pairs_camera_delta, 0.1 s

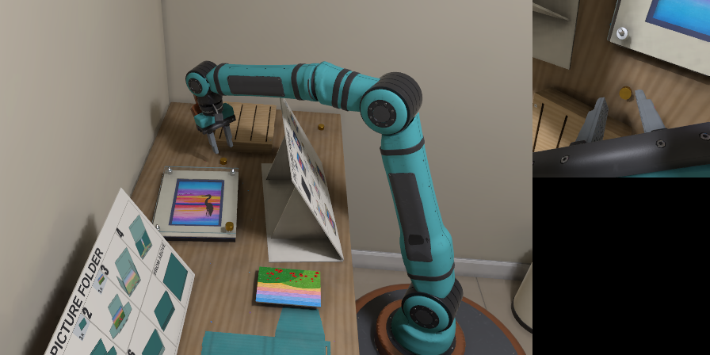R -134 -97 1635, 19 81 55, -84 42 -35, 40. Base. Camera 1001, 4 -79 -61

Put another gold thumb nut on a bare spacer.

position x=+0 y=+8 z=+10 rotation rx=+0.2 ry=+0.2 rz=+0.2 | base forward=+0 left=+0 turn_left=+0.0
